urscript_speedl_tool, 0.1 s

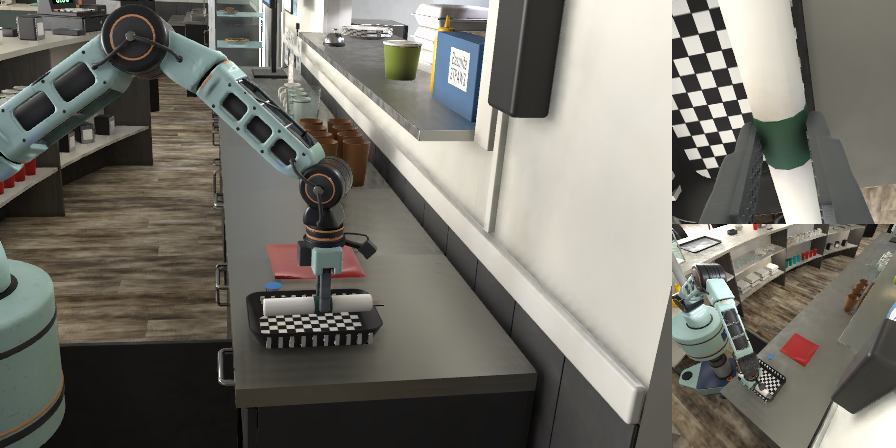R 1 568 1123, 1 100 0, 18 0 -98, 25. Camera 642, 1 34 94, 100 -4 0

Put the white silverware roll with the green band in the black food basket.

speedl(in_tool([-0.015, -0.080, 0.009, 0.06, -0.02, -0.06]), a=5)
rq_move(206)
